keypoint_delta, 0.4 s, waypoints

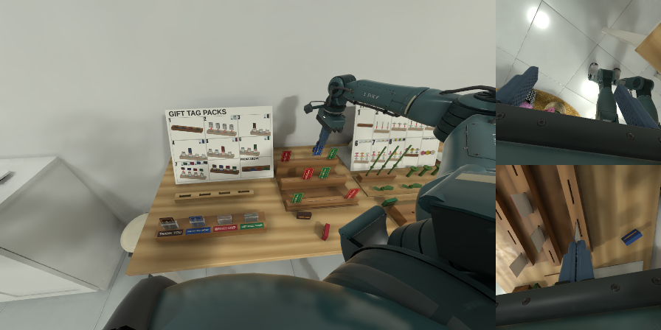R 292 371 547, 0 100 0, -9 0 100, 0. L -485 321 23, 0 100 0, 88 0 47, 110. Base. Head -28 42. Camera 534, 0 67 74, 100 0 0

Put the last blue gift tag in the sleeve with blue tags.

R465454476500500500500500500 L500500500 B500500500
